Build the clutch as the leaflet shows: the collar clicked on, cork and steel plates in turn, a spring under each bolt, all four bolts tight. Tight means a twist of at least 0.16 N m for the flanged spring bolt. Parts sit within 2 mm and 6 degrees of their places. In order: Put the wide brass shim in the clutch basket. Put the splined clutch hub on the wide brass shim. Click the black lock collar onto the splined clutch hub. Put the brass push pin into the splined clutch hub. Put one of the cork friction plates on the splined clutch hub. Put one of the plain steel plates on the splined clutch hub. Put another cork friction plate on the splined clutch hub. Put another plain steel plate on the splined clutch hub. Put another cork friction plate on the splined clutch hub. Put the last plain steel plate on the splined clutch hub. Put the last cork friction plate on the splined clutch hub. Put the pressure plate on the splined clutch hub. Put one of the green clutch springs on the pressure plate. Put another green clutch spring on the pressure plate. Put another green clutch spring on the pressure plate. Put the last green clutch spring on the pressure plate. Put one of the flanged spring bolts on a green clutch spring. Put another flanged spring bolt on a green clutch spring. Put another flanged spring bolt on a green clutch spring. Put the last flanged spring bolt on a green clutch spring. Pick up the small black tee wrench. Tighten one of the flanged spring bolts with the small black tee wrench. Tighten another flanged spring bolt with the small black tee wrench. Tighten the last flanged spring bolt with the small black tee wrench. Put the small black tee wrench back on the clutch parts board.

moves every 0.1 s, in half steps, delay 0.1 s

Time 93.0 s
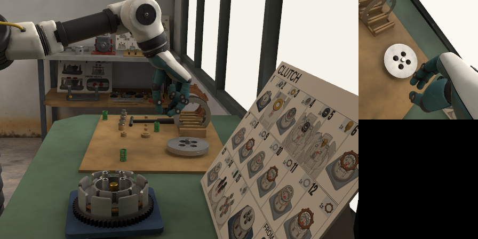C516 R492560491484598492595518526009t515535624i524559626m507559625r490540566l478539559e400525473

R518492586505556484500
R512490584504556485500
R508490580506556487500
R505490578507556488500
R500492574507556488500
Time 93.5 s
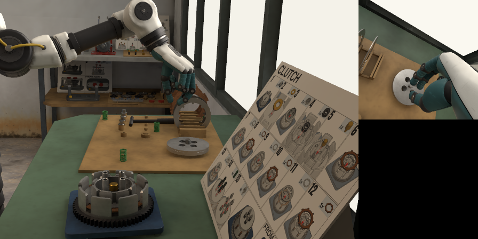C516 R496559513495600503597506478009t515535624i524559626m507559625r490540566l478539559e400533499

R497492572507556488500
R494492569509556489500
R494492569510556490500
R493494566512554489500
R492494565510554487500
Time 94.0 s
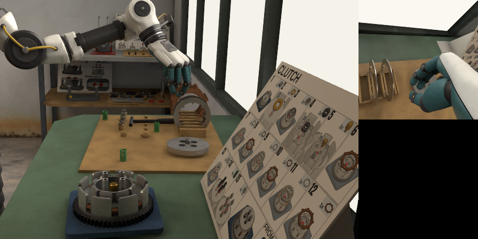C516 R496557531508599511575501434009t515535624i524559626m507559625r490540566l478539559e399532521

R490492564510554485500
R491490567509554482500
R489490565511552480500
R487488564510552477500
R486486563510550475500
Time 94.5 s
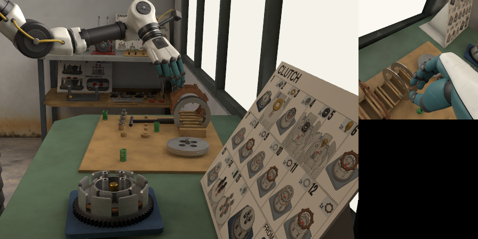C516 R495556548529595510537499407009t515535624i524559626m507559625r490540566l478539559e398526538

R486486560508546473500
R487486551506538477500
R490488538505528481500
R496498525504518485500
R505516509
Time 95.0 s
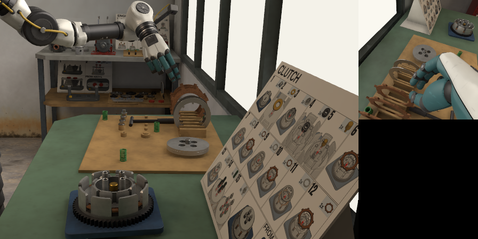C516 R494554559549587503507500400009t515535624i524559626m507559625r490540566l478539559e397519547

R510518503
R506508499500500500500
hold
R496496502
hold
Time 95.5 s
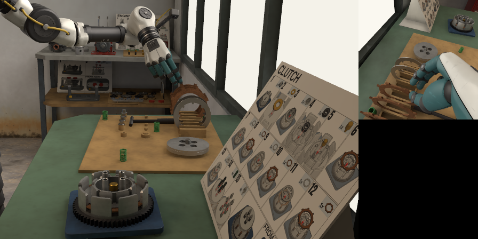C516 R495556560550587503506500400009t515535624i524559626m507559625r490540566l478539559e399518548

R497498500t500498500i500502499m500502500
R503510500
R508522499i500502500
R512526502
R512522502
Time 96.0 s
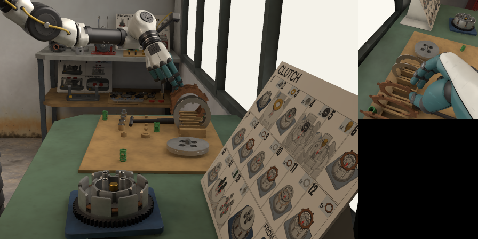C516 R497561560550587503506500400013t515533624i524561625m507561625r490540566l478539559e401516547

R510520500
R509516502
R503510502
hold
hold
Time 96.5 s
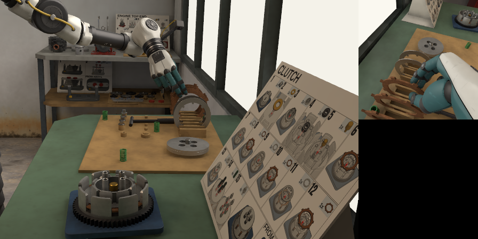C516 R499565560550587503506500400013t515533624i524561625m507561625r490540566l478539559e404512548

R497496500
hold
Rt500504500i500495500m500495500
hold
Rt500504500i500494500m500495500
Rt500504500i499494500m500495500
Ri499494500m500495500
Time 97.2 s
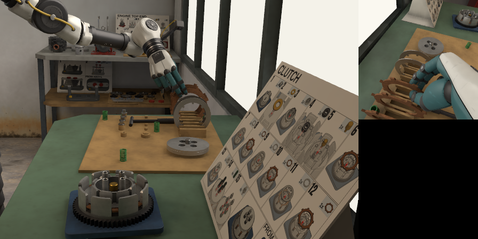C516 R499565560550587503506500400003t515538624i524555626m507556625r490540566l478539559e404512548

Rt500503500m500495500
Rt500502499m499498499
Rt501509497i499494497m499496497r500500498l501500499
Rt502516494i498491496m499493496r500500497l501501497
Rt502518493i498490496m499491496
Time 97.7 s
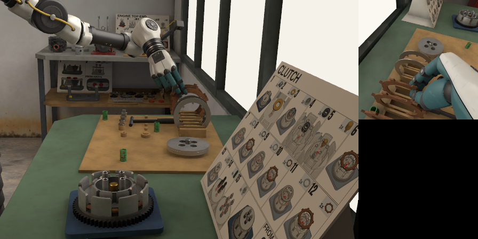C516 R500565560550587503506500400000t515539624i524553626m506553625r490540565l479539558e404512548

Ri497490496m499491496r500500497
R496494502r500500497l501500498
R497486500l501500498
R497476500r500500497l500500498
R496460502l500500498
R493454499r500501497l500500498
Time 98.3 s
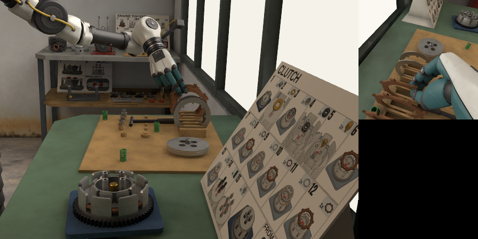C516 R500562560550587503506500400000t515540624i523552626m506553625r490540560l479540554e403513548

R492446497499496504500
R491448493496490512500r500501498l500501498
R486458489491480521500
R482470484488474528500r500501498
R476478479487466533500
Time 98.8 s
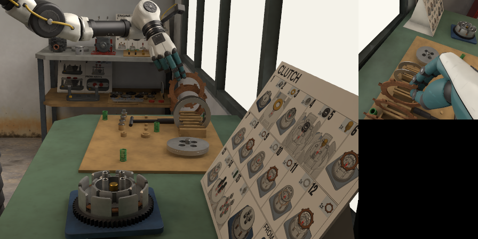C516 R497551558540592504516497401000t515540624i523552626m506553625r490541557l478541552e402515547

R474480474485462534500
R472488470484460536500
R474490469486458537500r500502499l500501499
R473494466487456536500
R473494463485456534500
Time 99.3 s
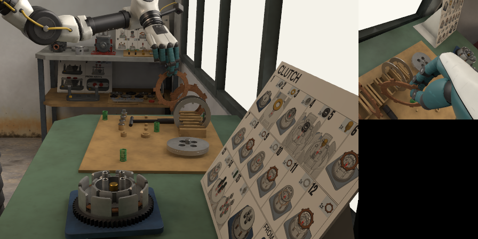C516 R490549551508600501550497413000t515540624i523552626m506553625r490543556l478541551e401521542

R474494459485456534500
R475494454487456533500
R477496449488454531500
R478498441486452530500
R482498432485452532500
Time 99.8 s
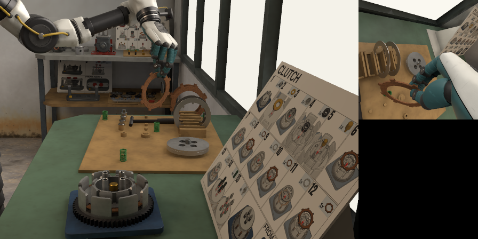C516 R483549538481597487580507440000t515540624i523552626m506553625r490544556l478542550e401526533

R486498425485454529500
R489498414485454529500
R489500404482452529500
R492500394480452528500
R493502387480454528500
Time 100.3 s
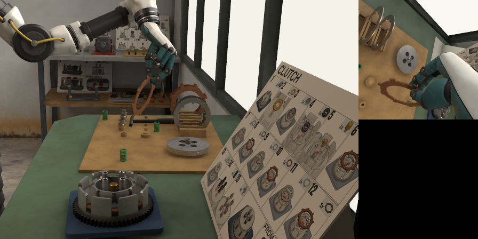C516 R480549516467587462594524475000t515540624i523552626m506553625r490544556l478542550e402530517

R492502384479456529500
R492504384479456529500
R492504389479456529500
R489504392479458532500
R487504398480458535500
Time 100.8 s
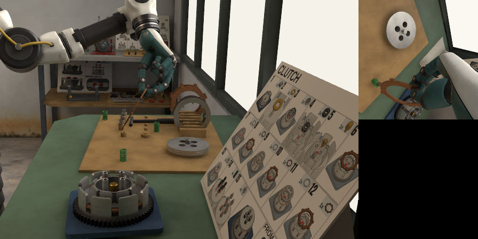C516 R478550485467569435588547505000t515540624i523552626m506553625r490544556l478542550e402531495

R485506404480458535500
R484506411483458535500t501517493
R483506415484458536500
R482506419486460537500
R481508424486460537500
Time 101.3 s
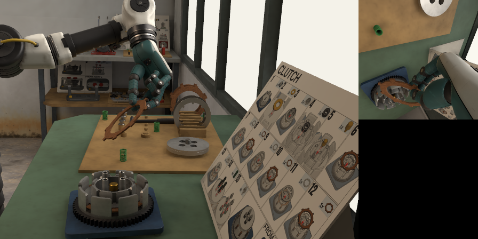C516 R475552460477547415562574525000t515540624i523552626m506553625r490544556l478542550e399529478

R483508428487460538500
R482508429489460540500
R482512432490462538500
R484516436491464537500
R485520445494468533500
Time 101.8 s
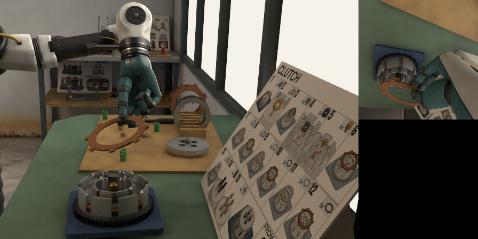C516 R471555441495533406523592531000t515540624i523552626m506553625r490544556l478542550e395526467

R488522457496474527500
R490530474496482518500
R495530491498490509500
R496520499
hold
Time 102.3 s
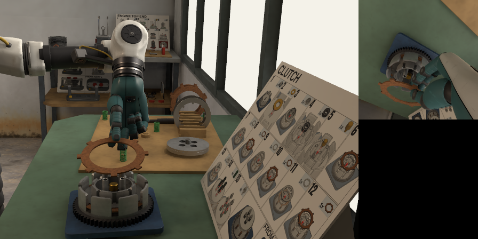C516 R470563433505531405500595531000t515540624i523552626m506553625r490544556l478542550e393526465

R497498500
hold
hold
R499504502506500499500
R497512500511500499500
